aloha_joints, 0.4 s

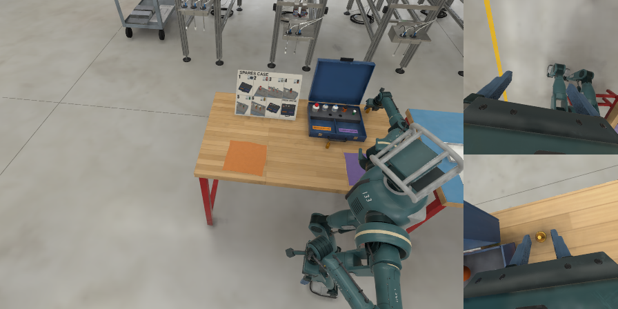R joints 116 123 -101 47 69 -61 6, -5 -891 41, 8 -46 -88, -98 -17 0, 40. L joints 14 101 7 130 112 -99 41, 289 352 216, 0 0 -100, 0 -100 0, 110. Torso joints 332. Base. Camera 469 713 1272, 20 -59 -79, -95 -31 0
[0.239, 1.762, 0.126, 2.273, 1.954, -1.723, 0.721, 1.00, 2.022, 2.140, -1.764, 0.812, 1.212, -1.057, 0.111, 0.37, 0.332, 0.000, 0.000, 0.000]

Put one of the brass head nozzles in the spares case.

[0.239, 1.761, 0.126, 2.273, 1.954, -1.723, 0.721, 1.00, 2.041, 2.138, -1.788, 0.798, 1.214, -1.043, 0.104, 0.37, 0.332, 0.000, 0.000, 0.000]
